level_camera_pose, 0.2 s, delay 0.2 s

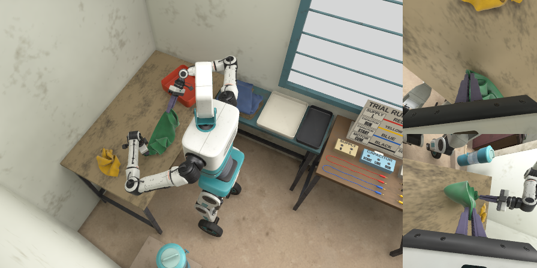R -279 1603 1154, -41 64 -65, -39 -77 -50, 9. L -427 1726 918, 7 99 12, -53 -7 84, 4. Base. Camera 2596, -4 85 52, 100 4 0
R430901539459564435461423450009 L393932479507599512447493584004 B500500500

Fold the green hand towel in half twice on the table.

R430901539459564435460423450009 L396928484506599510444495583006
